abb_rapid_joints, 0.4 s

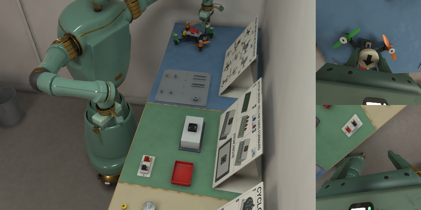R joints 122 57 -107 75 -119 118 157, 539 -435 1067, 0 0 -100, 0 -100 0, 110. L joints 117 98 -104 95 126 -115 43, 352 597 971, 0 0 -100, 13 -99 0, 49. Torso joints 293. Base. Camera 1234 -983 2006, -46 56 -68, 80 60 -4
T_ROB_R: MoveAbsJ [122.3,57.3,-106.9,75.2,-118.7,118.1,156.8], vmax, fine, tool0;
T_ROB_R: g_MoveTo 110.0;
T_ROB_L: MoveAbsJ [116.9,97.7,-103.8,94.8,126.2,-115.2,43.1], vmax, fine, tool0;
T_ROB_L: g_MoveTo 48.6;
Set_torso [293.2];
Set_base [0.0,0.0,0.0];

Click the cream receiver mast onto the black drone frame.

T_ROB_L: MoveAbsJ [116.5,97.7,-104.4,94.8,125.5,-113.7,42.4], vmax, fine, tool0;
T_ROB_L: g_MoveTo 39.1;
Set_base [0.2,-0.1,0.0];
